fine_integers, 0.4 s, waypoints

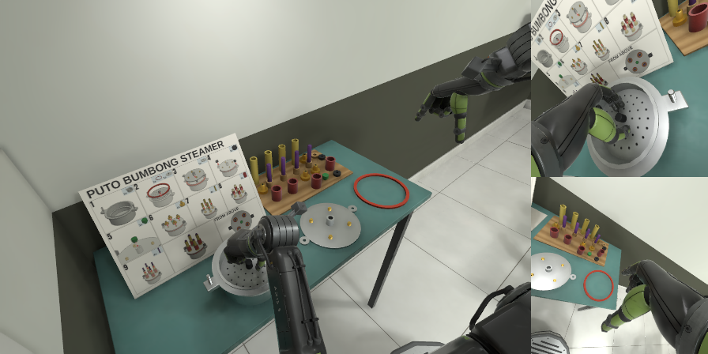R 425 38 1148, 0 0 -100, 100 0 0, 72, tips 15 -12 123, 16 105 124, 6 44 75, -10 40 67, -21 39 59. L 422 529 887, 0 0 -100, -86 -51 0, 36, tips 15 -21 124, 24 -72 125, 7 -72 125, -10 -41 65, -21 -39 59. Base. Camera 22 597 1470, 75 -23 -62, -34 -94 -6
42512,3820,114840,-22216,-22212,40,7197,1510,-1230,12298,1555,10547,12381,590,4386,7465,-1013,3981,6687,-2107,3871,5936,42169,52874,88720,-27260,15592,85,3594,1481,-2125,12400,2403,-7231,12472,670,-7206,12500,-971,-4053,6540,-2129,-3919,5935,0,0,0

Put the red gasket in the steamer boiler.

42459,3800,115136,-22215,-22210,18,7184,1493,-1193,12310,1545,10560,12398,587,4347,7504,-1021,3970,6687,-2075,3871,5937,42167,52931,89004,-27261,15594,84,3560,1501,-2085,12391,2400,-7239,12470,673,-7198,12504,-971,-4053,6624,-2070,-3879,6002,0,0,0
